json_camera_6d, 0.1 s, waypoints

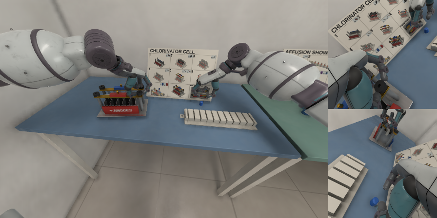R 227 -71 637, 1 76 65, -99 -11 13, 19, tips 25 31 133, 25 86 135, 9 54 93. L -124 -73 551, 0 76 64, -45 57 -68, 7, tips 9 -38 133, 42 -75 135, 9 -56 87. Camera 416, 0 -76 -65
{"right": {"position": [0.227, -0.071, 0.637], "rotation": [-0.172, 0.644, -0.745, -0.985, -0.109, 0.134], "gripper": 0.019, "thumb": [0.025, 0.031, 0.133], "index": [0.025, 0.086, 0.135], "middle": [0.009, 0.054, 0.093]}, "left": {"position": [-0.124, -0.073, 0.551], "rotation": [0.891, 0.295, -0.344, -0.453, 0.574, -0.682], "gripper": 0.007, "thumb": [0.009, -0.038, 0.133], "index": [0.042, -0.075, 0.135], "middle": [0.009, -0.056, 0.087]}}

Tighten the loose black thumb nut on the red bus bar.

{"right": {"position": [0.227, -0.071, 0.637], "rotation": [-0.183, 0.642, -0.745, -0.983, -0.115, 0.143], "gripper": 0.020, "thumb": [0.025, 0.031, 0.133], "index": [0.025, 0.086, 0.135], "middle": [0.009, 0.055, 0.092]}, "left": {"position": [-0.124, -0.073, 0.551], "rotation": [0.891, 0.294, -0.345, -0.453, 0.572, -0.683], "gripper": 0.016, "thumb": [0.019, -0.032, 0.133], "index": [0.034, -0.084, 0.135], "middle": [0.009, -0.056, 0.086]}}
